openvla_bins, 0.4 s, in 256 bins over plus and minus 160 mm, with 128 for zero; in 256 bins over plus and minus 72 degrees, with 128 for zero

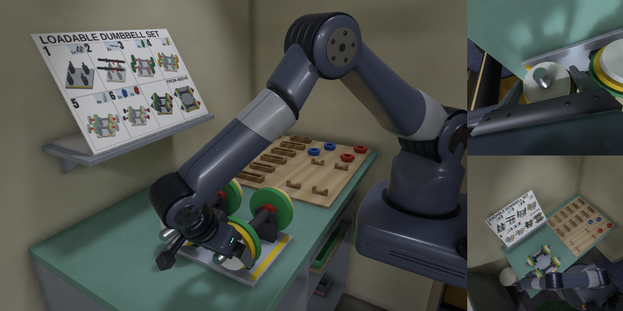R -14 200 677, 34 58 74, -83 -19 53, 97. Base. Camera 517, -3 -93 -37

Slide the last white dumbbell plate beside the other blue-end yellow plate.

127 129 126 129 128 127 224 128 128 128
